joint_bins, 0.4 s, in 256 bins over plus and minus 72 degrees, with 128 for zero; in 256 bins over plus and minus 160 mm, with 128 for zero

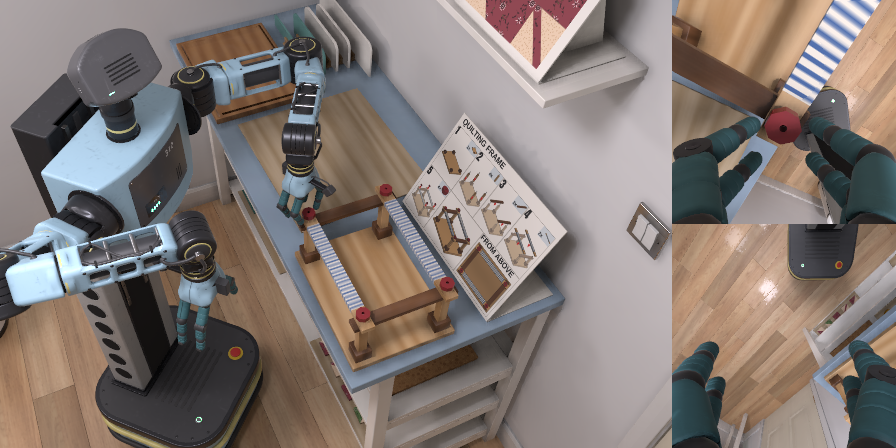R joints -12 125 34 122 129 -86 -45, 360 -251 1137, 0 0 -100, 0 100 0, 112, tips 19 -66 131, 19 66 131, -19 66 131, -19 -66 131. L joints 90 53 -83 126 93 -95 148, 373 155 1009, 0 0 -100, -27 -96 0, 42, tips 19 30 131, 19 -29 131, -19 -29 131, -19 29 131. Torso joints 710. Base. Camera 832 -851 2259, -23 61 -76, 93 36 1

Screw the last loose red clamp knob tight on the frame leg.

128 128 128 128 128 128 128 255 128 128 128 128 128 128 128 128 128 128 128 128 128 128 128 128 128 128 131 96 128 128 128 128 128 128 128 128 128 128 128 128 128 128 128 128
